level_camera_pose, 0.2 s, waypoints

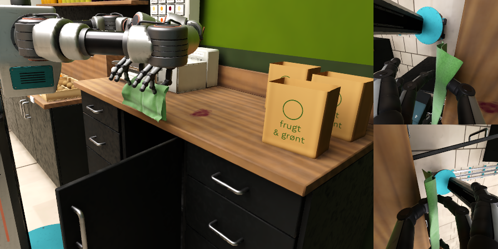R -103 255 1062, -27 95 -16, -71 -31 -63, 0, tips 0 -10 145, 23 78 145, 0 6 147, -23 82 144. L -219 255 1197, -20 95 -24, 74 31 60, 0, tips 0 11 145, 23 -78 145, 0 -6 147, -23 -77 145. Base. Camera 1264, 1 34 94, 100 -2 0
R474564515473595484429469437000t500500500i500500500m500500500r500500500 L445564549480595476574531560000t500500500i500500500m500500500r500500500 B500500500

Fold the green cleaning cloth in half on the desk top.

R474564515474595484428470437001t500513494i500500499m500480490 L445564549480595477574530560000t500487494m500520489 B499500500
